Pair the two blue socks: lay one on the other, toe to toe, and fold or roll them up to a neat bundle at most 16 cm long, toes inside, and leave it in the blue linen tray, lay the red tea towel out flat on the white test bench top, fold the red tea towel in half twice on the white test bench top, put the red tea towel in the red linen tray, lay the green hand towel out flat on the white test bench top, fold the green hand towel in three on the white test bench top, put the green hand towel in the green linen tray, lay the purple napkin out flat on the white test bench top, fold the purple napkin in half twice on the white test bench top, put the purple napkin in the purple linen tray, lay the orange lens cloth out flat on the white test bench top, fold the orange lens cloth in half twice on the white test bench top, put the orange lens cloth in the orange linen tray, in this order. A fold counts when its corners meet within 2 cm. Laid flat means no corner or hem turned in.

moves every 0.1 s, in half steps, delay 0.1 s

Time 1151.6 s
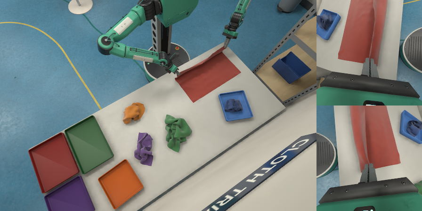C569 R534781424558582496549461422002e415706432 L631782487479581445451540577002e678708598

R520480472526500516500 L516478472524500516500
R522484470526500516500 L518484472526500516500
R522484466524500516500 L520482470524500514500
R524486464524502516500 L520486470524500514500
R524488466524502514500 L520486468524500516500
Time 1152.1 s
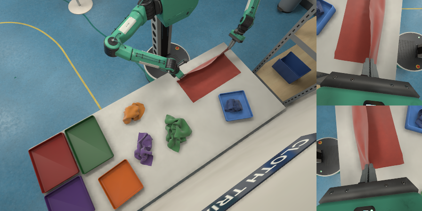C569 R541776415544588518553490416002e430701423 L636776478466588466447512584002e679702582

R524488466524500514500e566494474 L520488468524500516500e498492434
R522490464524500516500e570494474 L522490468524500514500e496492432
R522494464524500516500e572502474 L522492468524500514500e494498430
R524502464522500512500e570510478 L522498466522498514500
R524508464518500510500 L522506464520498512500
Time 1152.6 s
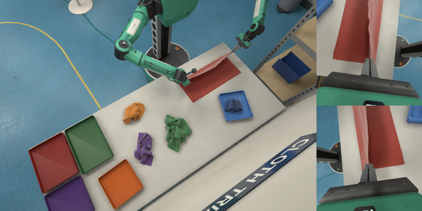C569 R547774405532587538553517417002e448701417 L642774469453587486448485584002e678701565

R524512464516500510500 L522510464518500510500
R524512464514500510500 L522514464516500510500e484512426
R524518464514500510500 L522518464516500510500
R524518462514500510500e582524490 L524518464516500510500
R524520464514500510500e588526492 L524520464516500508500
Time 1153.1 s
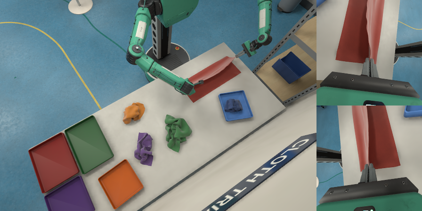C569 R554778394524583551551534421002e466706413 L649778459444583500450466580002e674706547

R524522466512500510500e586534496 L522524468514500508500
R520530470510500506500e580540500 L520530470510500506500
R520534472506502504500 L518536472506500504500
R520536472504502504500 L516538474504500502500
R520536472502500502500 L516536474504500502500
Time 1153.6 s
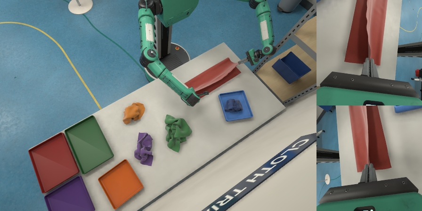C569 R561786385519579558548545424002e485716413 L655786450439579508453455576002e667714531

R516540476502500502500 L514542478
R514542478502500502500 L512542480502500500500
R508536486 L508536488
R504526496 L504526494
R498512502 L500512500
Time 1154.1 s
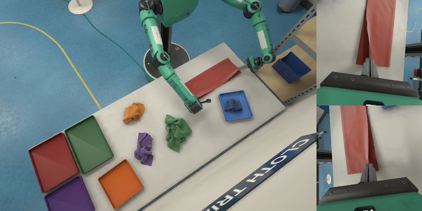C569 R565796378518578560547547425002e500727417 L658797444438578510453453575002e661723522

hold
hold
R498496504
hold
hold
R498496506
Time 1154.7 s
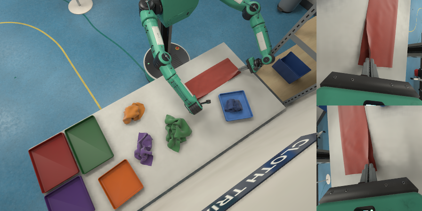C569 R565798378518578560547547425002e501727417 L658798444439578510453454575002e661724522

hold
R496496506
hold
hold
hold
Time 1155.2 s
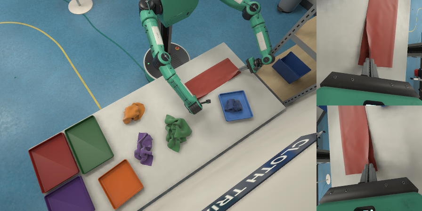C569 R565797379518578560547547425002e500727417 L658798444439578510453454575002e661724522

R498498502500500500514 L502498504500500500514
R496498500500500500520 L506498504500500500520
R496496498498500500500 L508496502
R494492496496500498500 L508494500496500498500
R494488492494500496500 L510488500494500496500
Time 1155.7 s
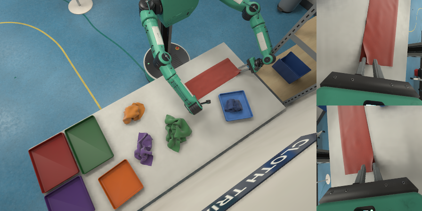C569 R564797377518579559547545425022e500727417 L660798444439579509453454575022e661724521

R492482486492500494506 L516482500492500496506
R492476480488500492500 L524474496488500494500e502484502
R490472476486500492510 L528470496486500490510e508476508
R492462486486500492500 L516462498484500490500e516470522
R498456502486500490510 L500458502486500490510
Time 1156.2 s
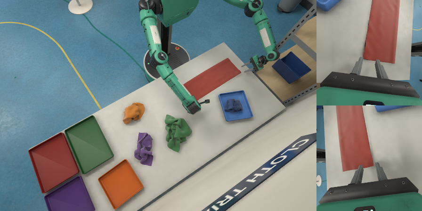C569 R563792372523583552550536421038e495722415 L666792443444583502451465579038e663719524

R500452510484500490500 L492452506486498490500
R500454514484500492509e452456492 L486452506486500490508
R498460518486500494500e462458496 L484460508488500490500e516466532
R496470522486500500507 L484470512492500488508
R494480524484498506500 L482480514498502484500
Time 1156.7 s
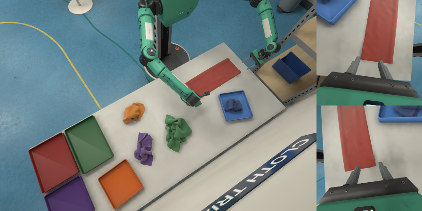C569 R563780376528588539552520417064e478707413 L663781444453588491447480583064e671707538

R492488528484498508507 L478490518502502482507
R490494530484498510500 L478494518504502480500
R490496530484498512508 L478494518504502480508
R490494532484498512500 L476492518504502480500
R490494530484498512507e500466506 L478492518504502480507
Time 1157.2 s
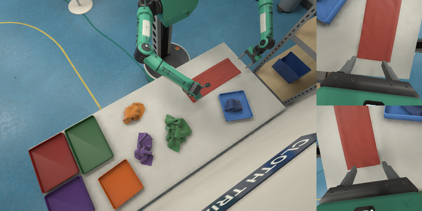C569 R561779382520594526552513415079e473700413 L658779448468594494446487583079e671700541

R490494530484498512500 L478494518504502480500e492466494
R490492530484498512508 L476494518502502480508
R490494532484498512500 L478492518502502480500
R490498532484498512507e504486504 L478494520504502480507
R492494530484498512500e504488504 L478494520504502480500
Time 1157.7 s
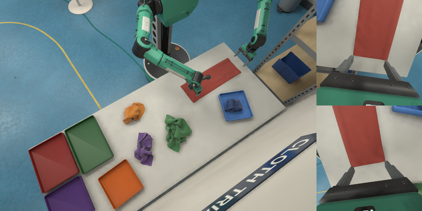C569 R559778390509599512552506415101e472690415 L652778452486599497446495584101e670691541

R490494530484498512504e504492502 L478494518504502482504
R492492524486498510500 L482494514504502484500e492490488
R494496518490498506500 L488496510502502488500e494496490
R498498510 L494498508
hold
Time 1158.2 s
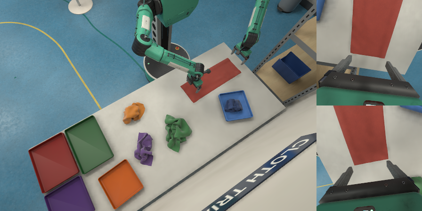C569 R557777396501600500553499415105e472687416 L648777456500600499447500585105e668686540

R498498502
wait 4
R500498500
hold
hold
hold
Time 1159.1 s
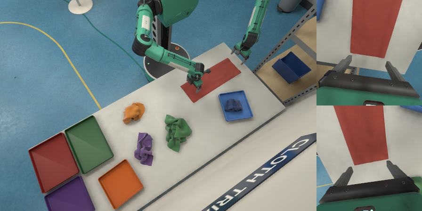C569 R557777396501600500553500415105e472687416 L648777456500600500447500585105e668686540

hold
R500500504 L500498504 B500499500
R502500506 B501498500
R502498508 L502498506 B501497500
R504498508 L504498508 B502496500
R504498510 L504498512 B502495500
R506498512 L504498512 B503495500
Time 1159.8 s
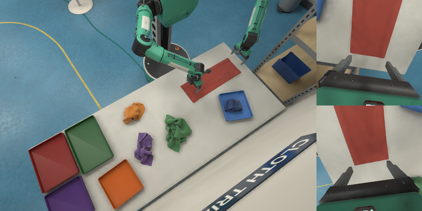C569 R557777396501600500553500415105e472687414 L648777456500600500447500585105e668686540

R506498514 L506498514 B503494500
R508498516 L508498516 B504492500
R508498516 L508498516 B504491500
R508498518 L508498516 B504491500
R510498520 L510498520 B504491500
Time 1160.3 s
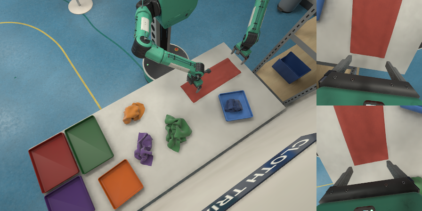C569 R557777396501600500553500415105e471686410 L648777456500600500447500585105e667686540

R512498522 L512498524 B505490500
R512498524 L512498524 B506488500
R512498522e522494502 L512498522 B506488500
R512498522 L512498522 B506487501
R514498526 L514498526 B506487500
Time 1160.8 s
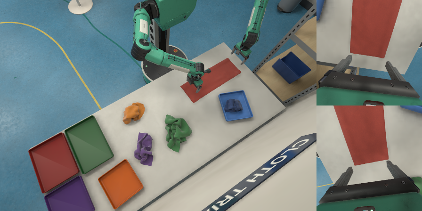C569 R557777396500600500553500415105e472685405 L648777456500600500447500585105e665686541

R514498528 L516498528e504498518 B506486500
R514498528 L514496526 B507486500
R514498528 L514498528 B507486501
R516500528 L516498528 B507485500
R516498530 L518498530 B507485500
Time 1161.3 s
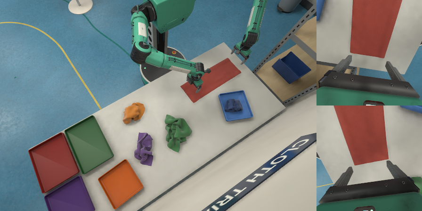C569 R557777396501600500554500416105e471684400 L648777456500600499447500585105e663686542

R516498530 L516496530 B507485500
R516498530e528494506 L516498530 B507484500
R516498530 L516498530 B508484500
R514498530 L516498530 B508484500
R516500530 L516498528e502500520 B507484500
